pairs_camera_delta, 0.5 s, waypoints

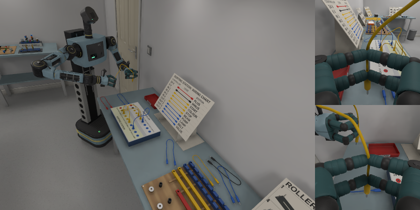R -324 -191 1310, 80 -2 60, 52 54 -67, 0, tips 19 -6 108, 19 6 109, -19 6 108, -19 -6 109. L -204 -238 1395, 51 59 -63, -85 24 -47, 0, tips 19 4 109, 19 -6 109, -19 -7 108, -19 6 108. Base. Camera 862, 9 -81 -58

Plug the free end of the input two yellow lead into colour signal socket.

R: position x=+0 y=+0 z=+0 grip=+1 thumb thumb_x=+0 thumb_y=+5 thumb_z=-4 index index_x=+0 index_y=-9 index_z=-7 middle middle_x=+0 middle_y=-9 middle_z=-7 ring ring_x=+0 ring_y=+9 ring_z=-7 | L: position x=+0 y=+0 z=+1 rotation rx=-0.1 ry=+0.0 rz=+0.0 thumb thumb_x=+0 thumb_y=-7 thumb_z=-5 index index_x=+0 index_y=+10 index_z=-8 middle middle_x=+0 middle_y=+8 middle_z=-6 ring ring_x=+0 ring_y=-8 ring_z=-7 | base forward=-1 left=-17 turn_left=+0.7
